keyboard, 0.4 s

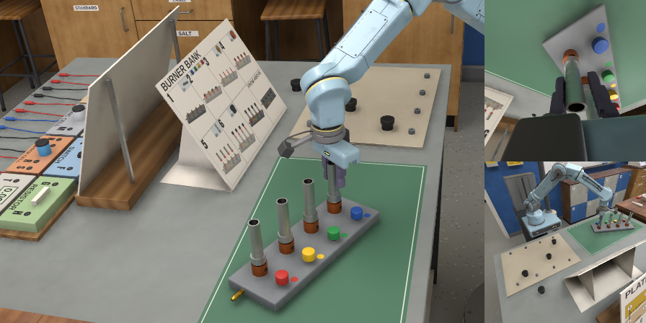R 98 751 1157, 0 100 0, 51 0 -86, 31. Base. Camera 860, -6 52 85, 99 11 0

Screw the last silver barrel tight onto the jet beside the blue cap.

> a4 q13
